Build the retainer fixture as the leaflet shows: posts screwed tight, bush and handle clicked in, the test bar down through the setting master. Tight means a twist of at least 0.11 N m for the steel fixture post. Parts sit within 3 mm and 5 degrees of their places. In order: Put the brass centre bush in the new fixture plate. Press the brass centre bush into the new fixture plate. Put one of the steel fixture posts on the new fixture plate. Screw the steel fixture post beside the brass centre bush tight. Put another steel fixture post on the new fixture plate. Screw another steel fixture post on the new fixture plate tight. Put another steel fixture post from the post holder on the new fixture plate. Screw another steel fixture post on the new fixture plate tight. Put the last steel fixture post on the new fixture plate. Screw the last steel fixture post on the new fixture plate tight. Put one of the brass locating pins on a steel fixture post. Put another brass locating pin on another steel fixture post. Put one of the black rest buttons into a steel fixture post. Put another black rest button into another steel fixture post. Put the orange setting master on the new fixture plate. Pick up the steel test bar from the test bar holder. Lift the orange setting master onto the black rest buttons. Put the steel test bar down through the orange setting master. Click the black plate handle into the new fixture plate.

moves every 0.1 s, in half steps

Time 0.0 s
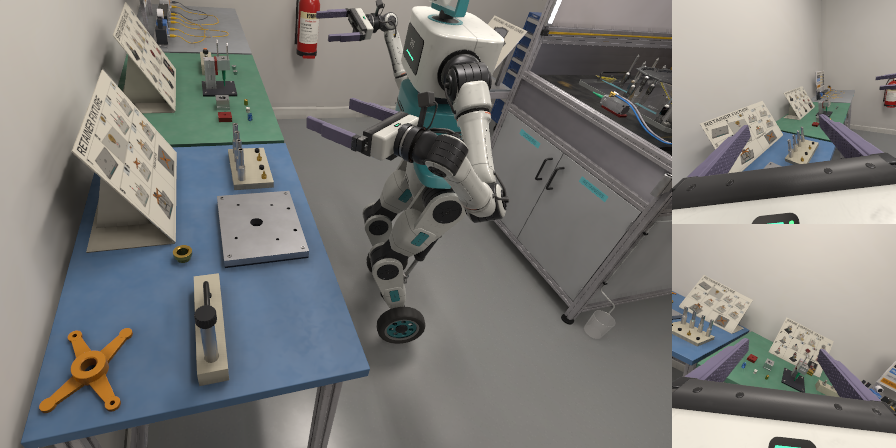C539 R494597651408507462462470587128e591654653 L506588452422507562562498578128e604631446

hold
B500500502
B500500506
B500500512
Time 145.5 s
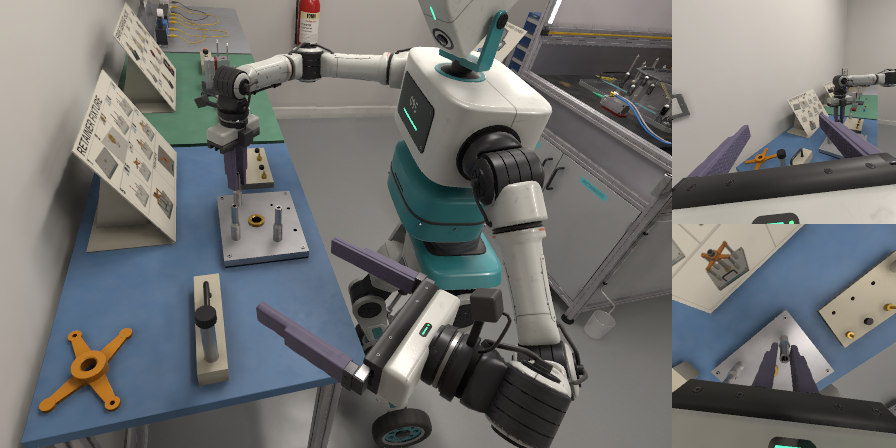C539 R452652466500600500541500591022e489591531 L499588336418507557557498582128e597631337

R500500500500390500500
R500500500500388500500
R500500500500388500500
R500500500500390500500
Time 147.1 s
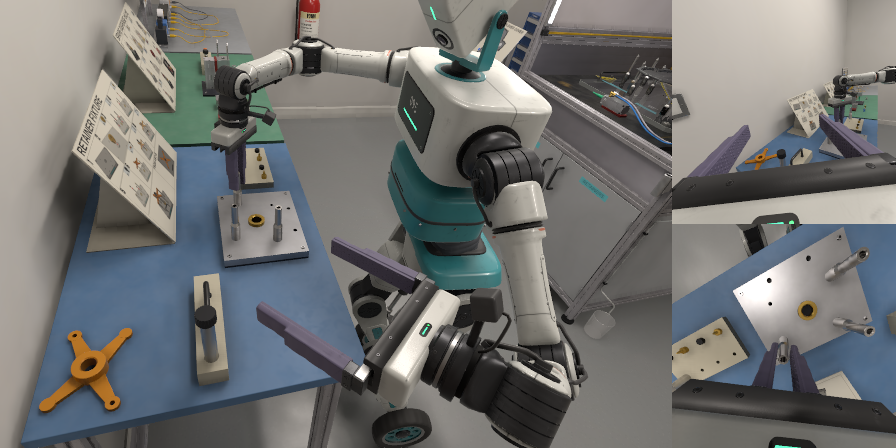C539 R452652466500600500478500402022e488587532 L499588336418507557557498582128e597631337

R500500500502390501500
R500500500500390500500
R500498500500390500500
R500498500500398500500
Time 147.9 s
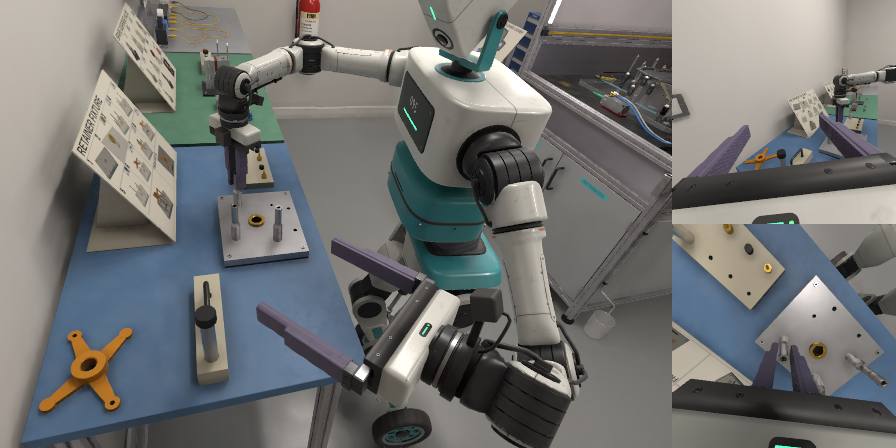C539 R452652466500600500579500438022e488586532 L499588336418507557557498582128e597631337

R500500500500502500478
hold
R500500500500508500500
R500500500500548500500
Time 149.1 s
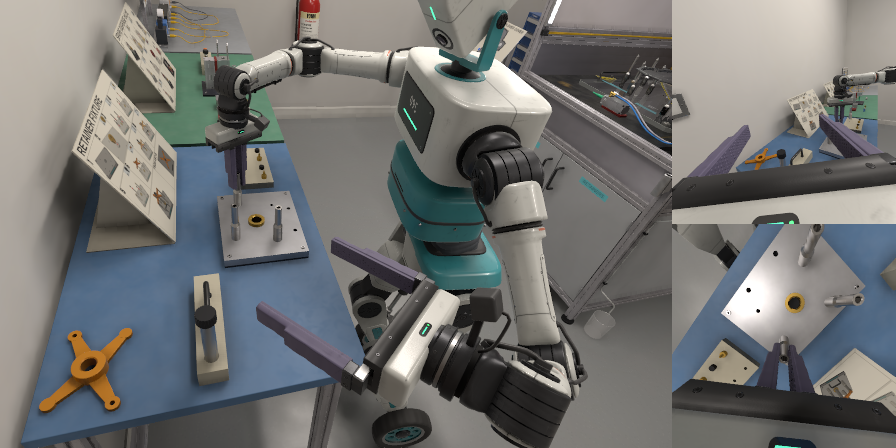C539 R452652466500600500428500431015e488588532 L499588336418507557557498582128e597631337

R501502498498610499500
R501502498500610500500
R501502498499610502500
R501502498499610502500
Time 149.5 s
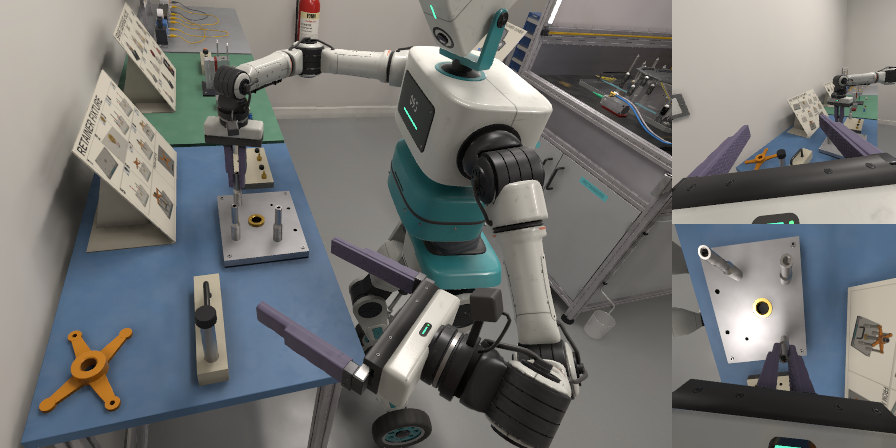C539 R452652467500600500400500507015e488588532 L499588336418507557557498582128e597631337

R501502498499610502500
R501502498499610502500
R501502498499610502500
R501502498499612502500
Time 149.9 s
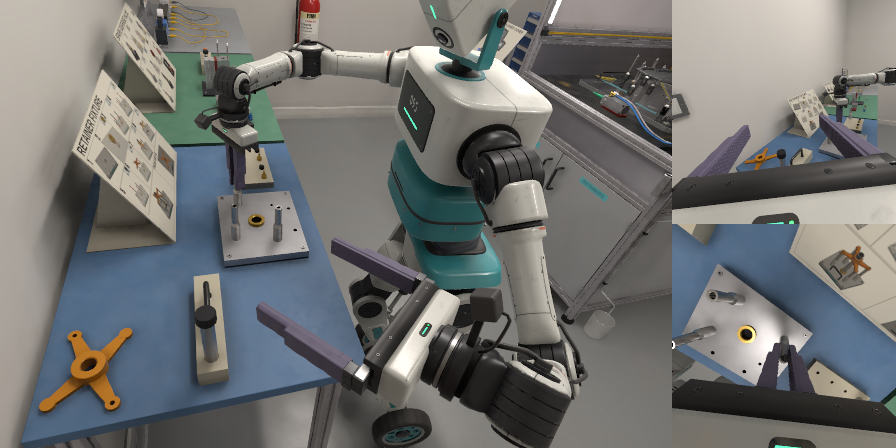C539 R452652466500600500438500578015e488589532 L499588336418507557557498582128e597631337

R501502498499612502500
R501502498499610502500
R501502498499610502500
R501502498499610502500
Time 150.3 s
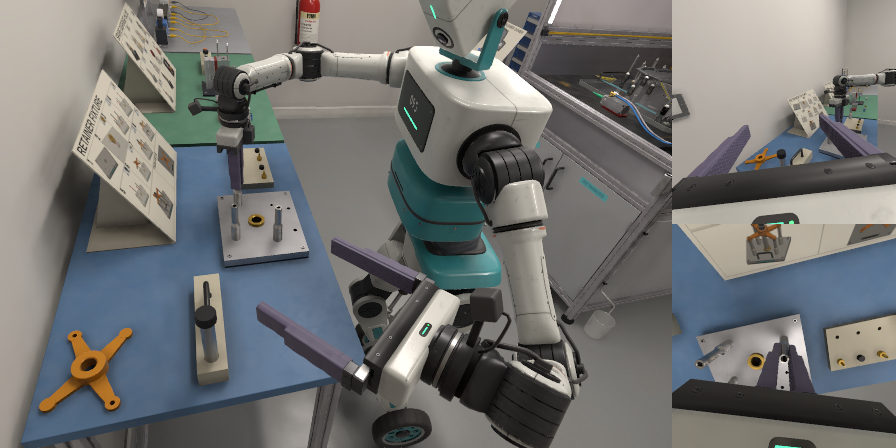C539 R452652466500600500517500599015e489591532 L499588336418507557557498582128e597631337

R501502498499610502500
R501502498499610502500e498498499
R501502498500610500500
R501502498502610501500
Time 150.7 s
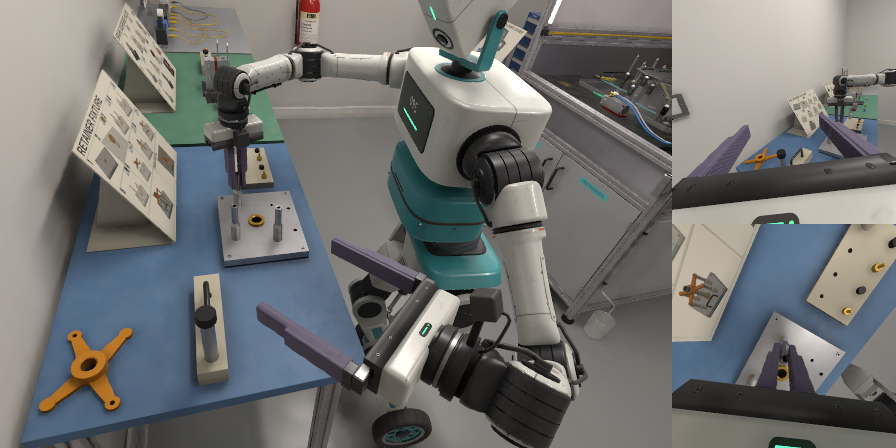C539 R452652466500600500584500554015e489591532 L499588336418507557557498582128e597631337

R501502498502610501500
R501502498500610500500
R500502500500604500500
R501502498500564500500
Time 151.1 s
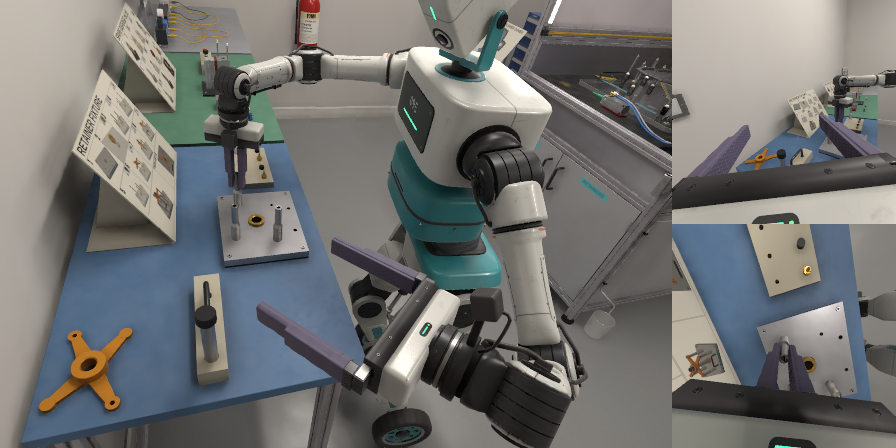C539 R452652466500600500598500480015e489593531 L499588336418507557557498582128e597631337

R501502498500522500500
hold
hold
R500500500500500500500
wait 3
R501500498500500500510
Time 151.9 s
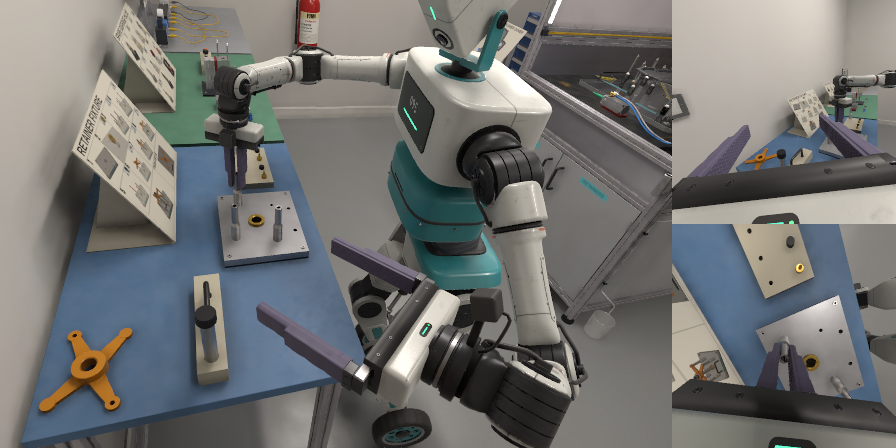C539 R452652466500600500597500475015e489593531 L499588336418507557557498582128e597631337

R501502498500492500507
R501502498500454500500
R501502498502412501500
R499500502502394501500
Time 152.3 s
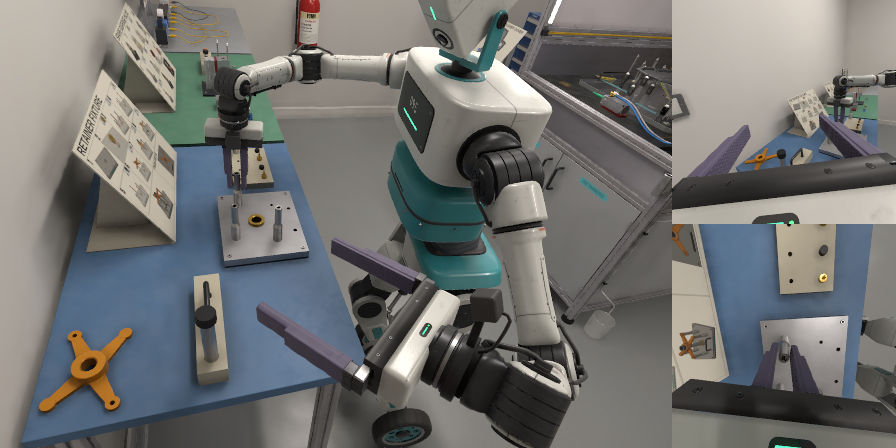C539 R452652466500600500598500519022e489592531 L499588336418507557557498582128e597631337

R499498502500390500500
R499500502500390500500
R500500500500390500500
R500500500500390500500
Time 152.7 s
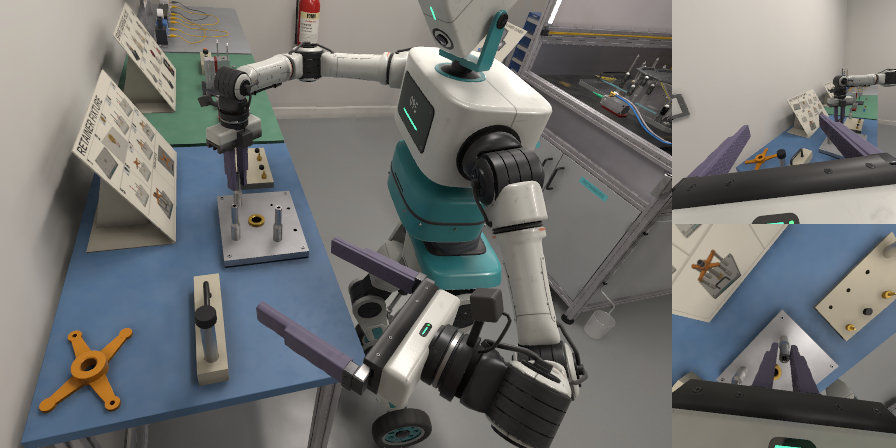C539 R452652466500600500552500586022e489591531 L499588336418507557557498582128e597631337

R500500500500392500500
R500500500500392500500
R500500500500390500500
R500500500500390500500
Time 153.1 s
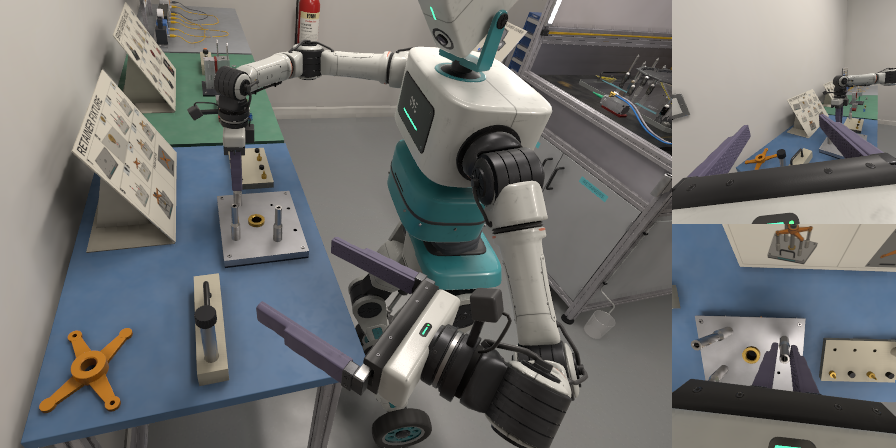C539 R452652466500600500472500596022e488590532 L499588336418507557557498582128e597631337

R500500500500390500500
R500500500500390500500
R500500500500390500500
R500500500500392500500
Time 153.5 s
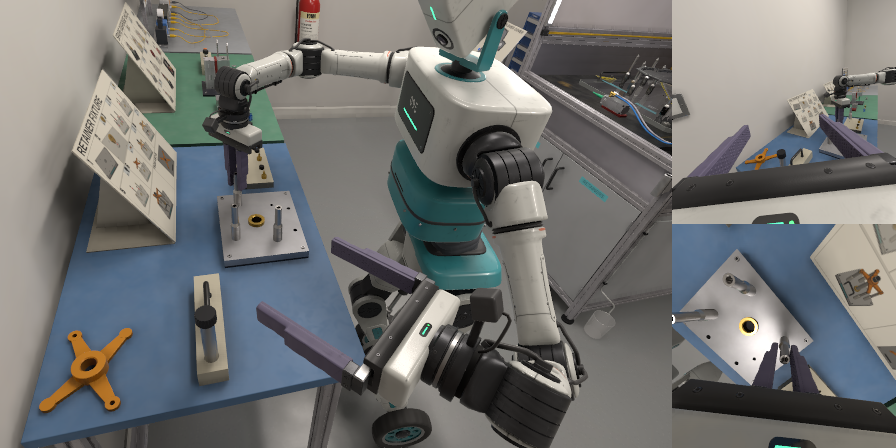C539 R452652466500600500410500544022e488589532 L499588336418507557557498582128e597631337

R500500500500392500500
R500500500500390500500
R500500500500390500500
R500500500500390500500
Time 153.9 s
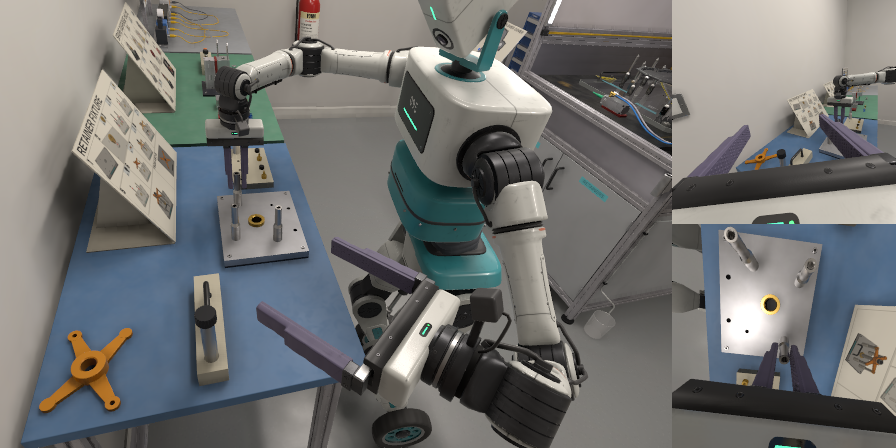C539 R452652466500600500407500464022e488588532 L499588336418507557557498582128e597631337

R500500500500390500500
R500500500502390501500
R500500500502392501500
R500500500501392498500
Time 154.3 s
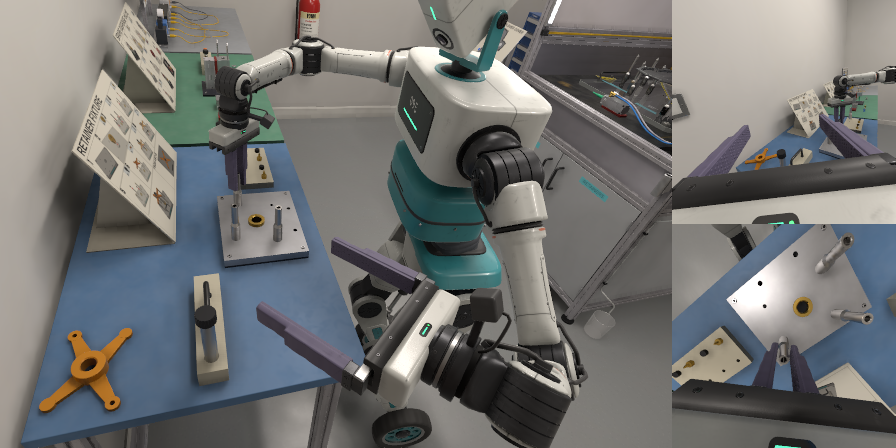C539 R452652466500600500463500407022e488587532 L499588336418507557557498582128e597631337

R500500500501390498500
R500500500500390500500
R501500498500390500500
R500500500500390500500
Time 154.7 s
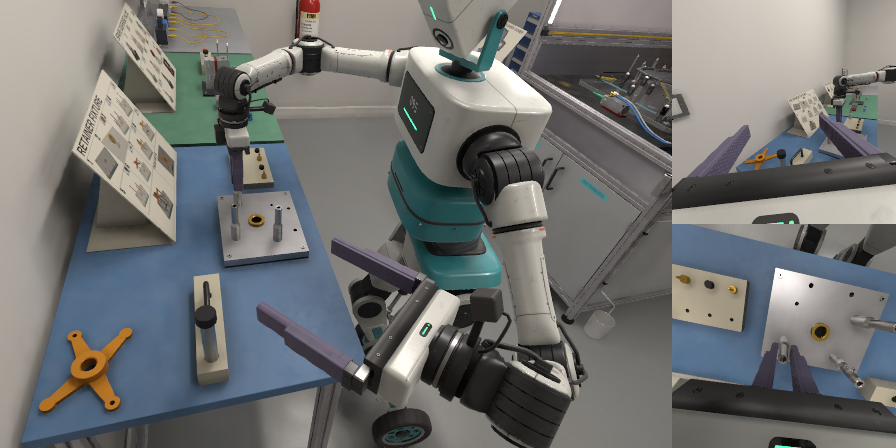C539 R452652466500600500544500410022e488586532 L499588336418507557557498582128e597631337

R500500500500398500500
R500500500500438500500
R500500500500478500500
hold
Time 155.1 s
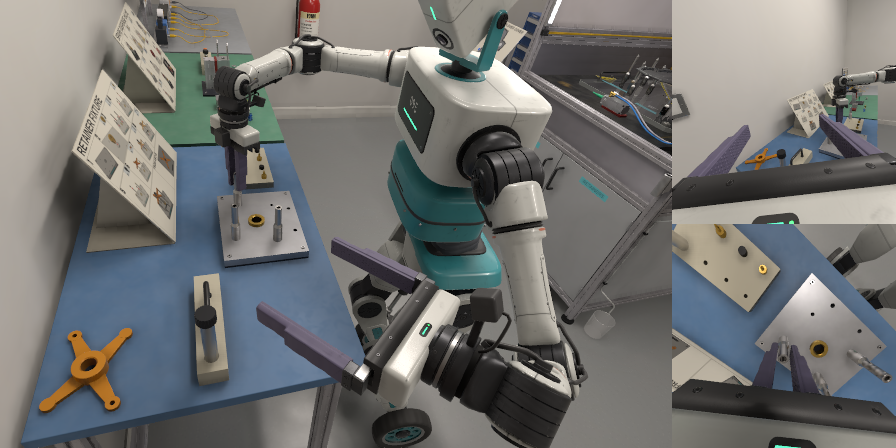C539 R452652466500600500575500434022e488586532 L499588336418507557557498582128e597631337

hold
R500500500500502500478
R500500500500508500500
R500500500500546500500
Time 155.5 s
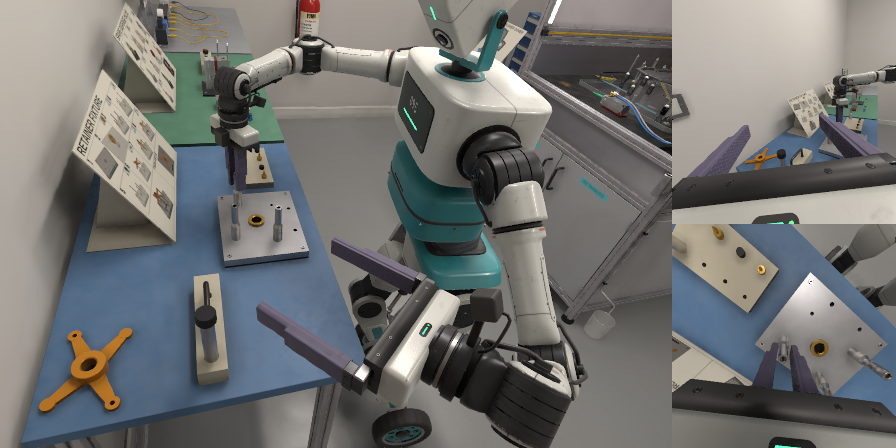C539 R452652466500600500570500429022e488586532 L499588336418507557557498582128e597631337

R500500500500588500500
R500500500500606500500
R503500499500608500500
R503500499500610500500
